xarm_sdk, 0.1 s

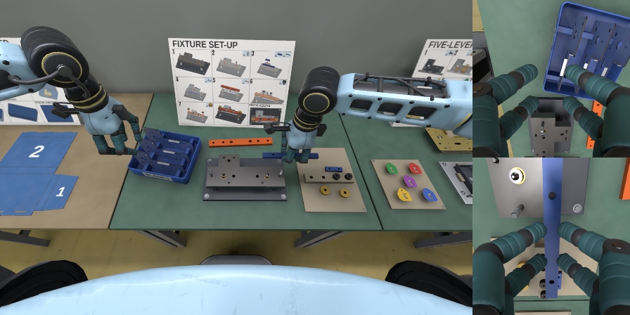R 418 -156 126, 1 0 -100, 100 -1 1, 9, tips 18 -12 131, 19 14 130, -19 13 131, -19 -12 130. L 400 270 201, 0 0 -100, 100 0 0, 25, tips 19 21 131, 19 -21 131, -19 -21 131, -19 20 131. Base. Head 0 58. Camera 122 0 588, 53 0 -85, 0 -100 0
right.set_servo_cartesian([418.4, -156.3, 126.5, 179.6, 0.2, 89.6])
right.set_gripper_position(70)
right.move_thumb(18.4, -11.7, 130.6)
right.move_index(18.6, 13.6, 130.4)
right.move_middle(-18.6, 13.2, 130.8)
right.move_ring(-18.6, -12.2, 130.3)
left.set_servo_cartesian([400.5, 270.4, 201.1, 180.0, 0.2, 90.0])
left.set_gripper_position(191)
left.move_thumb(18.6, 20.6, 131.2)
left.move_index(18.6, -20.7, 131.0)
left.move_middle(-18.6, -20.7, 131.0)
left.move_ring(-18.6, 20.2, 131.1)
base.move(0.0, 0.0, 0.0)
head.move(0.1, 58.2)

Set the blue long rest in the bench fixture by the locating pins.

right.set_servo_cartesian([389.6, -94.7, 130.0, 180.0, -0.1, 89.7])
right.set_gripper_position(0)
right.move_thumb(18.4, 1.0, 124.8)
right.move_index(18.6, -5.8, 121.4)
right.move_middle(-18.6, -7.8, 119.8)
right.move_ring(-18.6, 6.7, 120.5)
left.set_servo_cartesian([400.6, 270.4, 201.0, 180.0, 0.2, 90.0])
left.set_gripper_position(189)
left.move_thumb(18.6, 20.8, 131.3)
left.move_index(18.6, -20.7, 131.3)
left.move_middle(-18.6, -20.7, 131.3)
left.move_ring(-18.6, 20.8, 131.3)
base.move(-0.1, -0.1, 0.0)
